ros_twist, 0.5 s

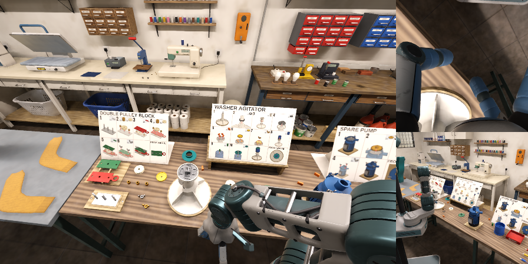R 181 301 107, 0 0 -100, -74 67 0, 40, tips 0 -30 157, 125 0 138, 0 29 157, -124 0 138. Base. Head 45 41. Camera 0 223 775, 53 53 -66, 70 -71 0

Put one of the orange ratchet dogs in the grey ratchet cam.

twist: {linear: {x: 0.174, y: -0.002, z: 0.056}, angular: {x: 0.00, y: 0.00, z: -0.04}}
gripper: {position: 0.040}
thumb: {thumb_x: 0.000, thumb_y: 0.000, thumb_z: 0.000}
index: {index_x: 0.000, index_y: 0.000, index_z: 0.000}
middle: {middle_x: 0.000, middle_y: 0.000, middle_z: 0.000}
ring: {ring_x: 0.000, ring_y: 0.000, ring_z: 0.000}
cmd_vel: {linear: {x: 0.000, y: 0.000}, angular: {z: -0.002}}
head: {pan: 0.00, tilt: 0.00}
